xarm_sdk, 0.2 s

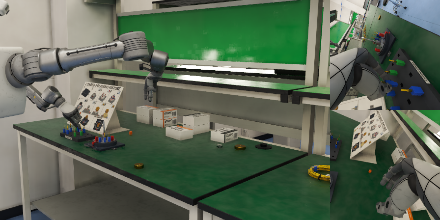R 661 -395 242, -5 8 -100, 75 66 2, 40, tips 14 23 134, 26 79 135, 7 79 135, -11 43 71. L 591 23 65, 45 -23 -86, 32 94 -9, 0, tips 17 -40 134, 18 -62 135, 7 -49 67, -11 -46 60. Base. Camera -944 -1372 515, 86 47 -18, 48 -88 0
right.set_servo_cartesian([660.7, -395.5, 242.2, 178.9, -5.3, 131.7])
right.set_gripper_position(326)
right.move_thumb(14.0, 22.7, 133.8)
right.move_index(25.9, 78.8, 135.4)
right.move_middle(6.8, 78.6, 134.9)
right.move_ring(-10.7, 43.4, 71.2)
left.set_servo_cartesian([590.6, 23.0, 64.8, -174.3, 30.1, 164.1])
left.set_gripper_position(0)
left.move_thumb(16.9, -40.3, 133.5)
left.move_index(17.7, -62.1, 135.2)
left.move_middle(7.3, -48.6, 67.5)
left.move_ring(-10.6, -46.4, 60.4)
base.move(0.0, 0.0, 0.0)

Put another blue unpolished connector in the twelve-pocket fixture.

right.set_servo_cartesian([660.8, -395.6, 242.1, 178.9, -5.3, 131.7])
right.set_gripper_position(329)
right.move_thumb(14.2, 22.1, 133.3)
right.move_index(26.0, 78.5, 135.0)
right.move_middle(6.8, 78.3, 134.9)
right.move_ring(-10.7, 43.4, 71.0)
left.set_servo_cartesian([605.3, 8.2, 97.2, -174.4, 30.0, 166.6])
left.move_thumb(22.5, -80.1, 111.3)
left.move_index(25.7, -22.1, 110.2)
left.move_middle(7.2, -48.6, 67.7)
left.move_ring(-10.6, -46.3, 60.5)
